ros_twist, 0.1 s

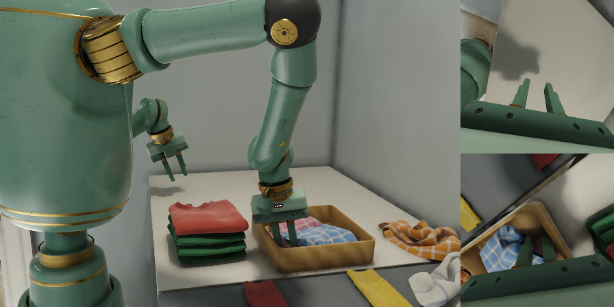R 340 -403 823, 16 -12 -98, -70 68 -19, 17. L 360 92 862, 35 -2 -94, 89 -30 34, 30. Base. Camera -233 -977 1222, 58 78 -24, 81 -59 1

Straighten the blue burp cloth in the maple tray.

right_twist: {linear: {x: -0.003, y: 0.005, z: -0.002}, angular: {x: -0.03, y: -0.01, z: 0.00}}
right_gripper: {position: 0.015}
left_twist: {linear: {x: 0.000, y: 0.000, z: 0.000}, angular: {x: 0.00, y: 0.00, z: 0.00}}
left_gripper: {position: 0.030}
cmd_vel: {linear: {x: 0.000, y: 0.000}, angular: {z: 0.00}}
